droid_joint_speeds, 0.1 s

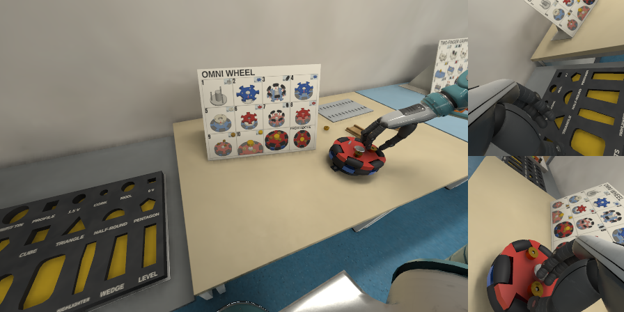R joints 91 102 -75 76 130 -86 -80, 361 -585 96, 3 3 -100, 58 81 4, 27, tips 15 26 124, 23 68 125, 6 68 125. L joints -11 75 61 131 104 -89 0, 363 361 173, 0 0 -100, -82 58 0, 31, tips 15 -24 125, 24 -70 126, 6 -70 125. Torso joints 207. Base. Head -23 44. Camera 187 -32 413, 66 -27 -70, -38 -92 0

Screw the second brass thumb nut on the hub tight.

[0.01, -0.52, 0.22, -0.60, -0.31, -0.95, -0.97, 0.72, 0.000, 0.000, 0.000, 0.000, 0.000, 0.000, 0.000, 0.000, 0.000, 0.00, -0.01, 0.01, 0.00, 0.00, -0.01, 0.00, 0.67, 0.000, 0.000, 0.000, 0.000, 0.000, 0.000, 0.000, 0.000, 0.000, 0.000, 0.000, 0.000, 0.00, 0.00, 0.00]
